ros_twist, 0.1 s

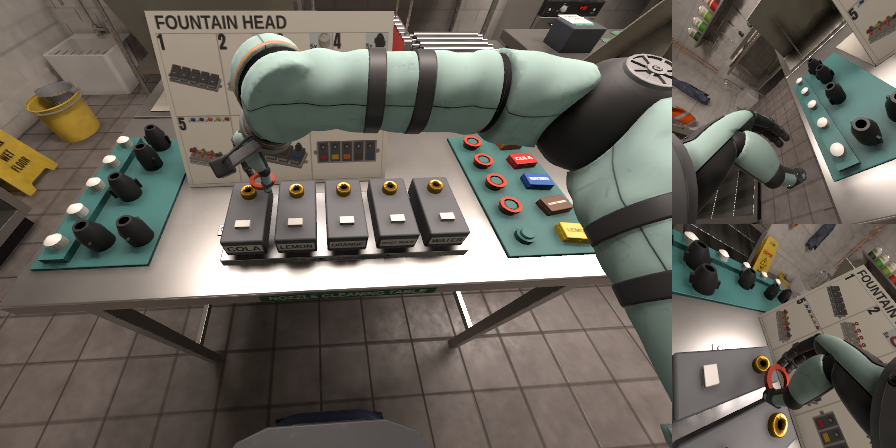R 544 100 105, 0 -1 -100, 81 59 -1, 34, tips 13 16 105, 18 62 105, 3 63 106. L 462 483 142, 0 0 -100, -96 -26 0, 42, tips 12 -12 104, 18 -67 105, 4 -67 105. Base. Head -3 37. Camera 226 -3 404, 59 -5 -81, -6 -100 2

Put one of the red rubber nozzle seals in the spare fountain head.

right_twist: {linear: {x: 0.013, y: 0.080, z: -0.028}, angular: {x: 0.00, y: 0.00, z: 0.00}}
right_gripper: {position: 0.019}
right_thumb: {thumb_x: 0.000, thumb_y: 0.000, thumb_z: 0.000}
right_index: {index_x: 0.000, index_y: 0.000, index_z: 0.000}
right_middle: {middle_x: 0.000, middle_y: 0.000, middle_z: 0.000}
left_twist: {linear: {x: 0.000, y: 0.003, z: -0.001}, angular: {x: 0.00, y: 0.00, z: 0.00}}
left_gripper: {position: 0.042}
left_thumb: {thumb_x: 0.000, thumb_y: 0.000, thumb_z: 0.000}
left_index: {index_x: 0.000, index_y: 0.000, index_z: 0.000}
left_middle: {middle_x: 0.000, middle_y: 0.000, middle_z: 0.000}
cmd_vel: {linear: {x: 0.000, y: 0.000}, angular: {z: 0.00}}
head: {pan: 0.00, tilt: 0.00}
